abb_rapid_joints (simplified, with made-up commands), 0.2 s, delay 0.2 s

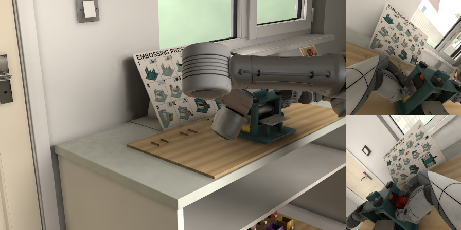R joints 26 60 -51 126 0 -15 138, 551 -80 854, 3 97 -25, 100 -3 0, 34, tips 14 26 134, 26 75 136, 7 77 136, -11 44 71. L joints 78 74 -97 129 148 20 15, 561 103 833, -3 -93 -37, -100 3 0, 4, tips 17 -40 134, 25 -60 136, 7 -61 135, -11 -43 71. Torso joints 555. Base. Camera -283 1229 1281, 69 -67 -29, -70 -71 -3
T_ROB_R: MoveAbsJ [25.6,59.9,-51.4,126.0,0.3,-15.2,137.8], v10, fine, tool0;
T_ROB_R: g_MoveTo 34.2;
T_ROB_R: Set_thumb [14.4,25.6,134.5];
T_ROB_R: Set_index [26.1,75.2,135.8];
T_ROB_R: Set_middle [7.0,76.9,135.5];
T_ROB_R: Set_ring [-10.6,43.5,71.0];
T_ROB_L: MoveAbsJ [77.9,74.0,-97.3,128.9,147.9,20.2,14.7], v10, fine, tool0;
T_ROB_L: g_MoveTo 4.4;
T_ROB_L: Set_thumb [16.8,-40.1,134.4];
T_ROB_L: Set_index [25.3,-60.4,135.8];
T_ROB_L: Set_middle [6.5,-61.0,135.3];
T_ROB_L: Set_ring [-10.8,-43.2,71.3];
Set_torso [555.2];
Set_base [0.0,0.0,0.0];

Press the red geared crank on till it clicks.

T_ROB_R: MoveAbsJ [25.7,60.1,-51.3,125.9,0.5,-14.9,137.8], v10, fine, tool0;
T_ROB_R: g_MoveTo 13.0;
T_ROB_R: Set_thumb [15.7,42.4,129.7];
T_ROB_R: Set_index [24.6,66.2,133.2];
T_ROB_R: Set_middle [6.9,68.9,132.8];
T_ROB_R: Set_ring [-10.6,43.6,66.3];
T_ROB_L: MoveAbsJ [78.5,73.4,-97.7,128.9,148.5,20.4,14.3], v20, fine, tool0;
T_ROB_L: g_MoveTo 8.2;
T_ROB_L: Set_thumb [17.2,-40.0,134.5];
T_ROB_L: Set_index [27.3,-68.5,136.8];
T_ROB_L: Set_middle [6.5,-61.4,135.5];
T_ROB_L: Set_ring [-10.8,-43.3,71.7];
Set_base [-0.1,0.0,0.0];
